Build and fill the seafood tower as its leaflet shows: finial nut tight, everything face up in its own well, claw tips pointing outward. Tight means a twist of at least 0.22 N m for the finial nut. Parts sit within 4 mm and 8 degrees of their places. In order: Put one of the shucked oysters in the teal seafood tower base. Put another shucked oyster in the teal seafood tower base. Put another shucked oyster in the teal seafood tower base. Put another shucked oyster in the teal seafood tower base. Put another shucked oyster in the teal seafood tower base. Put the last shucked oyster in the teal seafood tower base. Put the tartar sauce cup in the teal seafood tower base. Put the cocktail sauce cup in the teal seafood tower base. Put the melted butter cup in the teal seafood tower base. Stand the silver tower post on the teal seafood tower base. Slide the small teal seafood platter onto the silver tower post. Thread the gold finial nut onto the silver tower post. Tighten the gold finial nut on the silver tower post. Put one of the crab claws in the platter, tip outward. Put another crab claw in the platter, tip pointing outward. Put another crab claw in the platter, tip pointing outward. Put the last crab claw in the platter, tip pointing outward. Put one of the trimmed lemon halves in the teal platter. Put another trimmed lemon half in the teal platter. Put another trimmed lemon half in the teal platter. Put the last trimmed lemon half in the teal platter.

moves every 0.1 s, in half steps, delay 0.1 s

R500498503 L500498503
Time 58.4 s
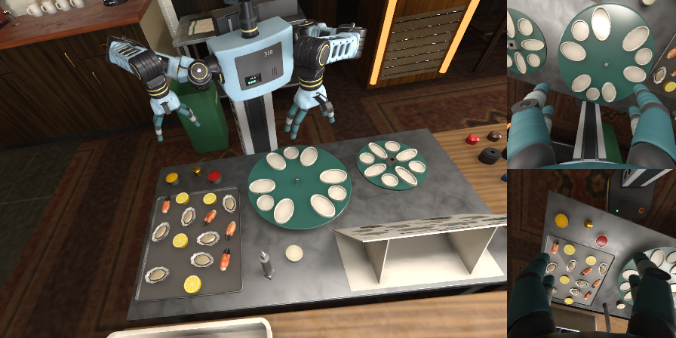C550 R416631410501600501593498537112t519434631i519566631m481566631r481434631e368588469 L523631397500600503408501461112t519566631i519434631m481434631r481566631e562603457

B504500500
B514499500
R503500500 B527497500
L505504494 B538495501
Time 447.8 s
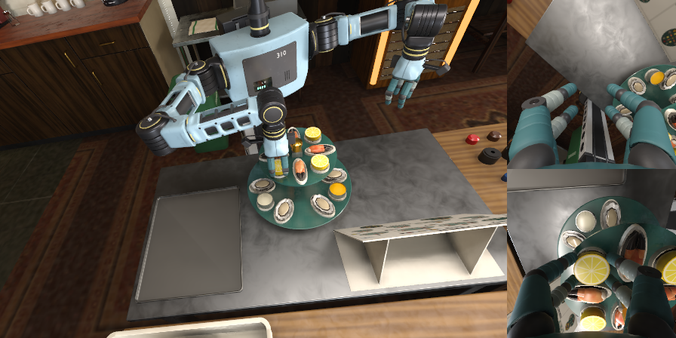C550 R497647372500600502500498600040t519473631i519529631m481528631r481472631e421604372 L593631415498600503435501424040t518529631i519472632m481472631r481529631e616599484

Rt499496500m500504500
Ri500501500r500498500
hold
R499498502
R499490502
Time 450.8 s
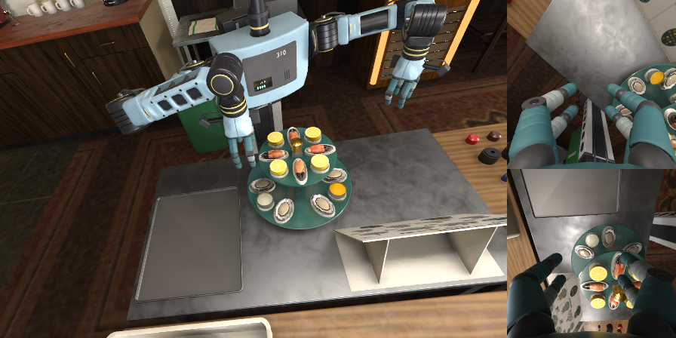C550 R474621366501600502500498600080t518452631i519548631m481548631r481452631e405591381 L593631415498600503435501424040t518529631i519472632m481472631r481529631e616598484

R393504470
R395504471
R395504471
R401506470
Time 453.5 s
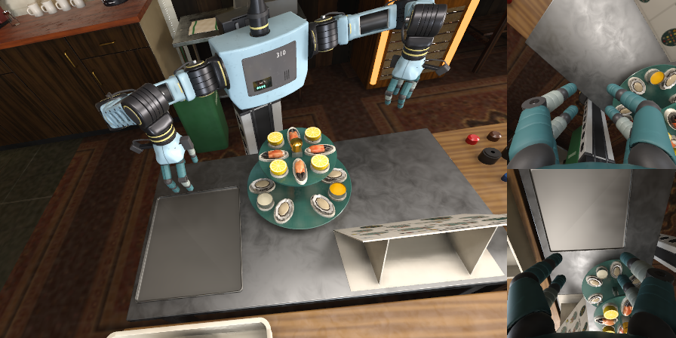C550 R435624354500600502500498600080t518452631i519548631m481548631r481452631e383601399 L593631415498600503435501424040t518529631i519472632m481472631r481529631e616598484

done
